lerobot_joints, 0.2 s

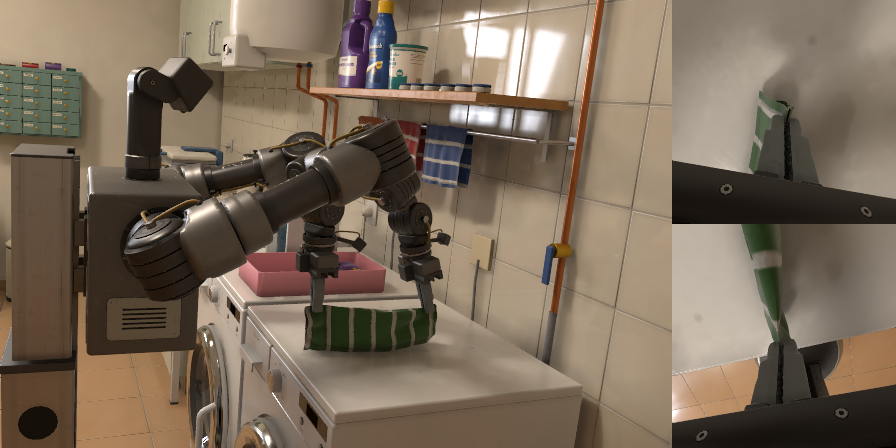R joints 117 2 -98 114 -73 20 23, 405 -6 958, 4 0 -100, 2 -100 0, 2. L joints 111 -7 -117 60 -65 17 -18, 672 -2 945, 30 -4 -95, 2 -100 5, 3. Torso joints 638. Base. Camera -50 -1242 1375, 36 92 -18, 93 -35 8
{"right_j1.pos": 117.5, "right_j2.pos": 1.9, "right_j3.pos": -98.3, "right_j4.pos": 114.1, "right_j5.pos": -72.6, "right_j6.pos": 20.1, "right_j7.pos": 22.6, "right_grip.pos": 2, "left_j1.pos": 110.9, "left_j2.pos": -7.5, "left_j3.pos": -116.9, "left_j4.pos": 59.5, "left_j5.pos": -65.1, "left_j6.pos": 17.2, "left_j7.pos": -17.6, "left_grip.pos": 3, "t1.pos": 637.6, "forward.pos": 0.0, "left.pos": 0.0, "turn_left.pos": 0.0}

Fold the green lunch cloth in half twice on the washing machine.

{"right_j1.pos": 116.8, "right_j2.pos": -0.4, "right_j3.pos": -98.5, "right_j4.pos": 112.3, "right_j5.pos": -72.4, "right_j6.pos": 19.6, "right_j7.pos": 23.0, "right_grip.pos": 0, "left_j1.pos": 110.3, "left_j2.pos": -4.4, "left_j3.pos": -116.2, "left_j4.pos": 61.9, "left_j5.pos": -64.2, "left_j6.pos": 16.9, "left_j7.pos": -18.1, "left_grip.pos": 0, "t1.pos": 637.5, "forward.pos": 0.0, "left.pos": 0.0, "turn_left.pos": 0.0}
